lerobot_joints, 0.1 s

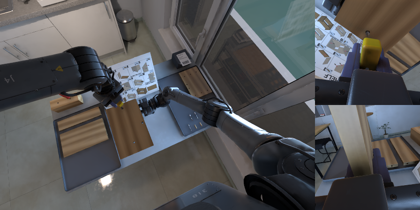R joints 35 13 -60 40 -51 53 -1, 468 39 207, 2 100 2, 100 -2 0, 20. L joints 119 10 -128 102 -52 21 26, 468 57 413, 1 0 -100, -44 90 0, 26. Torso joints 654. Base. Camera 209 -21 960, 30 -13 -94, -40 -92 0
{"right_j1.pos": 35.4, "right_j2.pos": 13.3, "right_j3.pos": -60.0, "right_j4.pos": 40.5, "right_j5.pos": -50.7, "right_j6.pos": 53.2, "right_j7.pos": -1.3, "right_grip.pos": 22, "left_j1.pos": 119.0, "left_j2.pos": 9.9, "left_j3.pos": -128.5, "left_j4.pos": 102.2, "left_j5.pos": -52.4, "left_j6.pos": 21.2, "left_j7.pos": 26.0, "left_grip.pos": 27, "t1.pos": 654.3, "forward.pos": 0.0, "left.pos": 0.0, "turn_left.pos": 0.0}

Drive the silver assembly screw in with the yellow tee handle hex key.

{"right_j1.pos": 36.4, "right_j2.pos": 13.1, "right_j3.pos": -61.5, "right_j4.pos": 39.7, "right_j5.pos": -51.2, "right_j6.pos": 54.0, "right_j7.pos": -1.2, "right_grip.pos": 0, "left_j1.pos": 119.1, "left_j2.pos": 9.5, "left_j3.pos": -129.3, "left_j4.pos": 102.6, "left_j5.pos": -51.1, "left_j6.pos": 21.0, "left_j7.pos": -0.2, "left_grip.pos": 0, "t1.pos": 653.9, "forward.pos": -0.1, "left.pos": -0.1, "turn_left.pos": 0.0}
